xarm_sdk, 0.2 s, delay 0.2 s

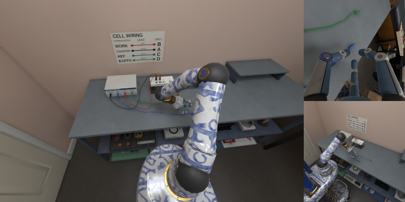R 465 -157 84, 0 -79 -62, -87 -30 39, 25, tips 0 -21 146, 18 10 147, -18 11 146. Base. Camera 16 143 727, 64 -7 -77, -11 -99 0
arm.set_servo_cartesian([465.5, -156.7, 83.9, 147.6, -43.1, -47.5])
arm.set_gripper_position(152)
arm.move_thumb(0.0, -20.5, 146.1)
arm.move_index(17.9, 10.3, 146.7)
arm.move_middle(-18.2, 10.6, 146.4)
base.move(0.0, 0.0, 0.0)

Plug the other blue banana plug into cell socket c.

arm.set_servo_cartesian([456.4, -159.6, 50.5, 144.7, -43.4, -45.3])
arm.move_thumb(0.0, -20.6, 146.1)
arm.move_index(17.4, 10.1, 146.1)
arm.move_middle(-17.5, 10.6, 146.4)
base.move(0.1, 0.0, 0.0)
